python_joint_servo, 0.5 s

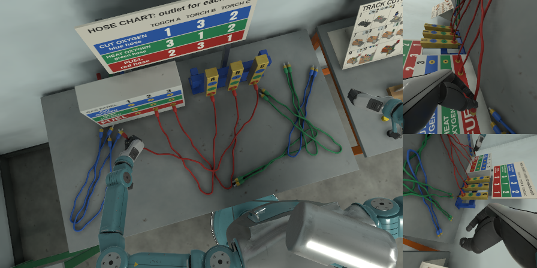R joints 37 105 -34 127 89 -29 -42, 448 -391 253, 57 -30 -77, 46 89 0, 10, tips 15 29 124, 15 65 125, 7 44 74. L joints 69 80 -89 92 110 -12 -87, 538 464 83, 62 32 -72, -46 89 0, 0, tips 14 -38 126, 16 -56 126, 6 -45 62. Torso joints 348. Base. Camera 268 243 1274, 18 -5 -98, -27 -96 0
right.servo_j([0.646, 1.829, -0.601, 2.215, 1.554, -0.508, -0.734])
right.gripper.move(0.010)
right.move_thumb(0.015, 0.029, 0.124)
right.move_index(0.015, 0.065, 0.125)
right.move_middle(0.007, 0.044, 0.074)
left.servo_j([1.211, 1.393, -1.550, 1.611, 1.912, -0.214, -1.515])
left.gripper.move(0.000)
left.move_thumb(0.014, -0.038, 0.126)
left.move_index(0.016, -0.056, 0.126)
left.move_middle(0.006, -0.045, 0.062)
torso.move(0.348)
base.move(0.000, 0.000, 0.000)

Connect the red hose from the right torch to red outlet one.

right.servo_j([0.643, 1.826, -0.603, 2.214, 1.547, -0.506, -0.732])
right.move_middle(0.006, 0.043, 0.074)
left.servo_j([1.068, 1.454, -1.372, 1.676, 2.261, -0.372, -1.972])
left.move_thumb(0.017, -0.059, 0.119)
left.move_index(0.019, -0.038, 0.119)
torso.move(0.349)
